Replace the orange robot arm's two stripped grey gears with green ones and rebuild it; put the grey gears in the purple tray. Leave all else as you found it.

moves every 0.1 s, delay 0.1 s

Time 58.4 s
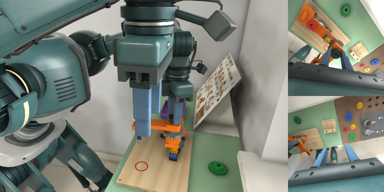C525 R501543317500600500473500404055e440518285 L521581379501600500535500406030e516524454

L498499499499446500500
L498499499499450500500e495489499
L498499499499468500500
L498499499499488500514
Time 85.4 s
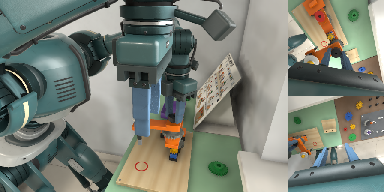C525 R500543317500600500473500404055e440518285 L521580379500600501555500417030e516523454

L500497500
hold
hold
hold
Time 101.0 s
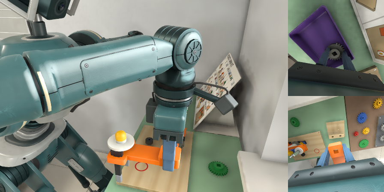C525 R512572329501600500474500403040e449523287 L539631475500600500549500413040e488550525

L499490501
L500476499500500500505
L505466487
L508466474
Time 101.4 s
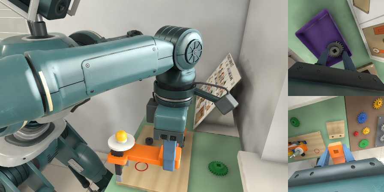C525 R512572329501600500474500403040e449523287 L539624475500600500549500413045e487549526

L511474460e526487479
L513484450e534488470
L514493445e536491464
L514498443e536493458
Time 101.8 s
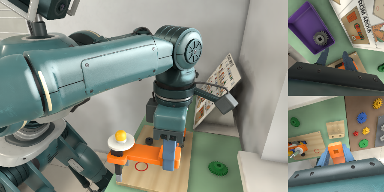C525 R512572329501600500474500403040e449523288 L544615457500600500549500413045e497545517

L514498444
L515497445
L515498446
L515499445
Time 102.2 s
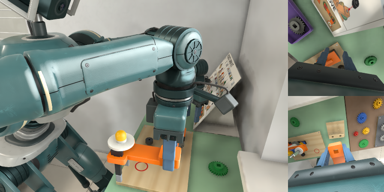C525 R512572329501600500474500403040e449523287 L549614436500600501549501413045e511543498

L515498443e518501448
L515498443e514499445
L516500443
L516505446
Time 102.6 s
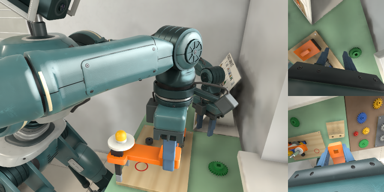C525 R512572329501600500474500403040e449523288 L556613408500600501549501413045e519543475

L515512449
L513517454
L509520470
L505520486
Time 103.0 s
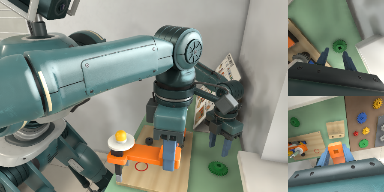C525 R512572329501600500474500403040e449523287 L562618387499600501549501413045e520549450

L503513496
L502506498
hold
hold
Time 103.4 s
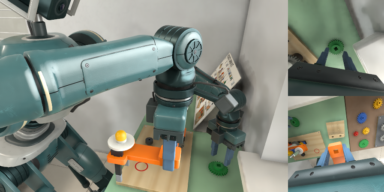C525 R512572329501600500474500403040e449523287 L563623385500600500549500413045e519553444

hold
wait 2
L500500501
hold
hold
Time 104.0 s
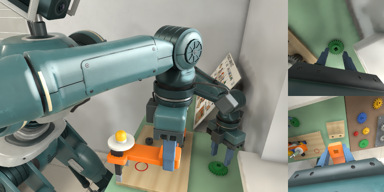C525 R512572329501600500474500403040e449523287 L563623385500600500549500413045e519554445

hold
L500510500
L499519500
L499521499
L499516499
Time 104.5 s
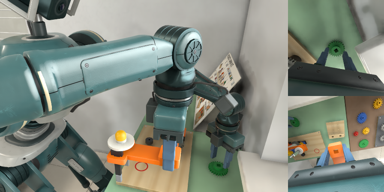C525 R512572329501600500474500403040e449523287 L563627385500600500549500413045e519556444

L499509499
hold
hold
L500500500500499500477
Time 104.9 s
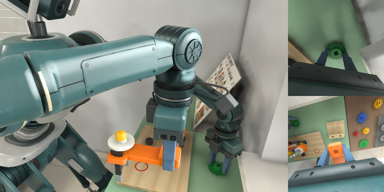C525 R512572329501600500474500403040e449523287 L563632385500600500549500413045e518558443

Le500496499
hold
hold
hold
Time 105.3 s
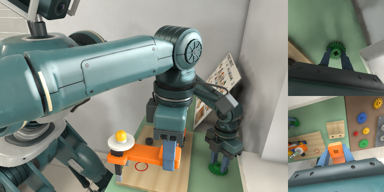C525 R512572329501600500474500403040e449523287 L563632385500600500550500413031e518558443

hold
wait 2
L501486500
L501471500
L498457500
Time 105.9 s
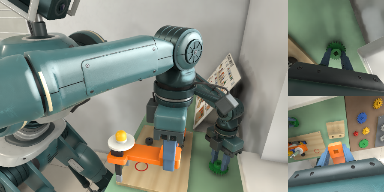C525 R512572329501600500474500403040e449523287 L563628385500600500550500413031e519557443

L495451501
L492445501e501469512
L487445500500501500500e500467510
L481445499e498466510
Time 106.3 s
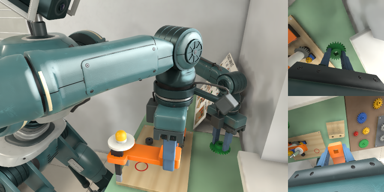C525 R512572329501600500474500403040e449523287 L560606385501600500550500413031e520545448

L474447497
L467453495
L460459492500501501500
L455466491
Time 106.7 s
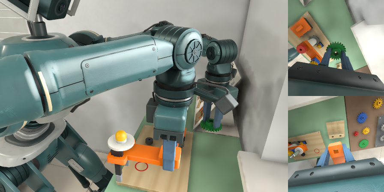C525 R512572329501600500474500403040e449523287 L548585384501600500549499413031e518532453

L453472492500501501500e494479503
L453478493e494481502
L456483494500501501500e495486501
L468494496e497493500
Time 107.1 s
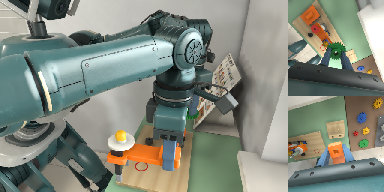C525 R512572329501600500474500403040e449523287 L531574381501600500548500412031e516523455

L482505498
L491508499
L495505499
hold
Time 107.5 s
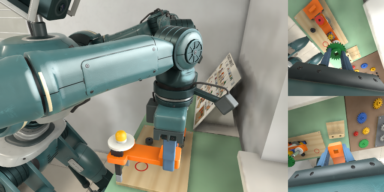C525 R512572329501600500474500403040e449523288 L521574380500600500547500412031e515522455

hold
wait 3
L500502500
L501504499501501500500
L501506499
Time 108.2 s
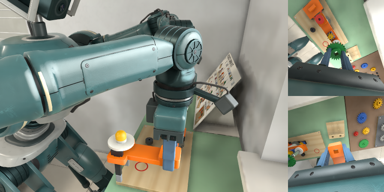C525 R512572329501600500474500403040e449523288 L520574379500600500547500412031e515522455

L501506499
L501506500
L500506500
L500506500
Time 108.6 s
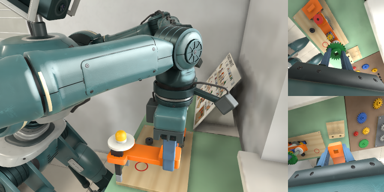C525 R512572329501600500474500403040e449523288 L521577379500600501546501411031e516523454

L500506500
L500506500
L500506500
L500506500
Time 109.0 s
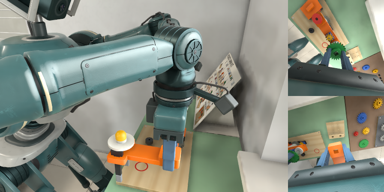C525 R512572329501600500474500403040e449523288 L521580379500600501546501411031e516525454

L500505500
L500506500
L500505500
L500505500
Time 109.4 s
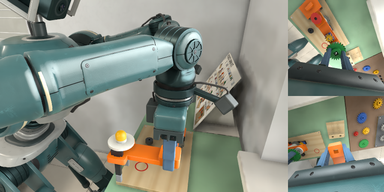C525 R512572329501600500474500403040e449523288 L521582379500600501546501411031e517526454

L500506500
L499506499
L499506499
L499506499
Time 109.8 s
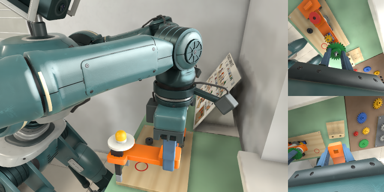C525 R512572329501600500474500403040e449523288 L521585379500600501546501411031e517527454

L499506499
L499505499
L500506499
L500506500
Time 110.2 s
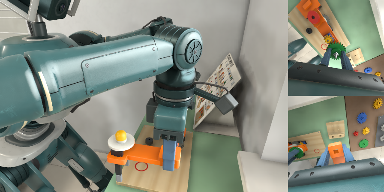C525 R512572329501600500474500403040e449523288 L521587379500600501547501411031e517528454

L499506499
L499506499
L500506499
L500505499
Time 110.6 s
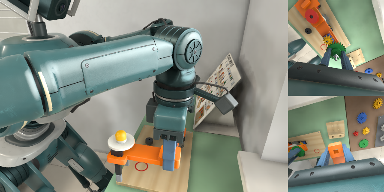C525 R512572329501600500474500403040e449523288 L521590379500600501547501411031e518529454

L500500500
hold
hold
hold
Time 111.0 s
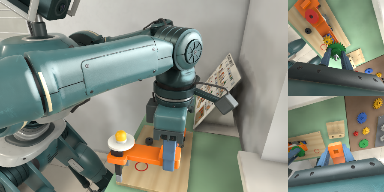C525 R512572329501600500474500403040e449523287 L521590379500600501546501411031e518530454

hold
hold
L499500499500500500514
L499500499500500500509
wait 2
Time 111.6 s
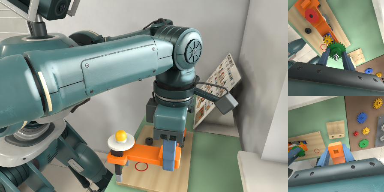C525 R512572329501600500474500403040e449523288 L520590379500600501546501411040e518530454

L500497500
L501486500
L501473502
L496461511500502500500
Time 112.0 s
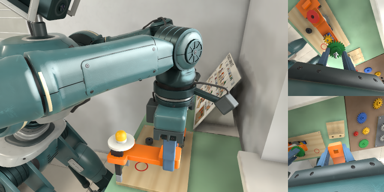C525 R512572329501600500474500403040e449523287 L521586379500600501546501411040e518529454

R500499503 L490456523500503500506
R503497514 L484465535500505500500
R506495527 L479478544500506500500e493487543
R509494539 L477490550500507500500
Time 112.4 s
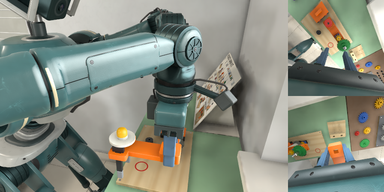C525 R513572333501600500474500403040e451523289 L516570390500600500541500409046e516522463

R509492546 L476497553500507500500
R509492551e526487529 L476504553501507501500
R509491553e526486533 L476510551501507501500
R509494552e525489534 L479519545501506501500
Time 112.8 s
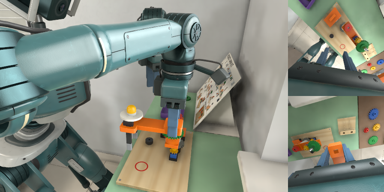C525 R516568353501600500474500403040e461518299 L506569412501600500532500405046e512521484

R509499550501501499500e524493534 L483525537500505501500
R509508546 L488526523500503501500
R507514539 L494521510
R504517525 L498514503501501500500
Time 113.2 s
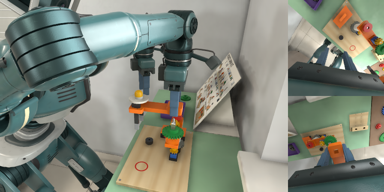C525 R520570374501600500473500404040e472515313 L499579425500600500526500403046e507528500

R502516512 L500507501
R500512504 L500503500
R499507501
L499501500
